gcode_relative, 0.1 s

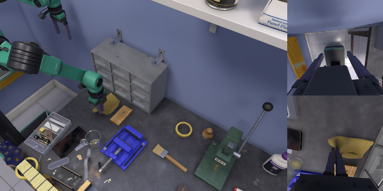R 238 -475 780, 1 0 -100, 100 8 1, 3. L 435 -44 934, 0 0 -100, 0 -100 0, 80. Camera -156 -1008 1704, 51 35 -79, 58 -81 1

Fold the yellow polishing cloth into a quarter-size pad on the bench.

T1 G91 G1 X10.3 Y1.1 Z6.8 A-0.1 B-1.0 C-0.5 S0.3
T2 G91 G1 X-0.2 Y0.3 Z0.1
